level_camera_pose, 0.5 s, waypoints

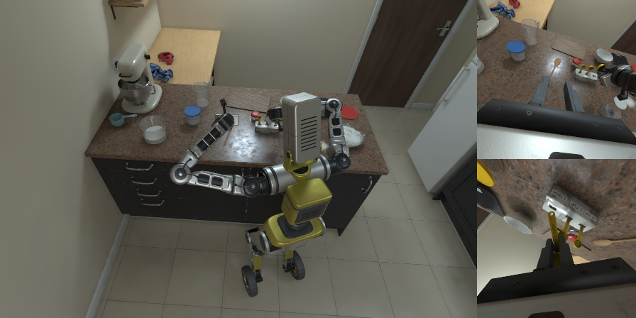R 240 1055 1289, 6 70 71, -76 49 -42, 12. L -24 882 1074, 3 53 85, 100 0 -3, 30. Base. Camera 1213, 2 74 67, 100 -3 0
R560764572506570571424549458012 L494721519503553585600500497030 B500500500

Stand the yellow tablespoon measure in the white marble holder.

R567760578506567574401511498000 L494721519503553585600500496030
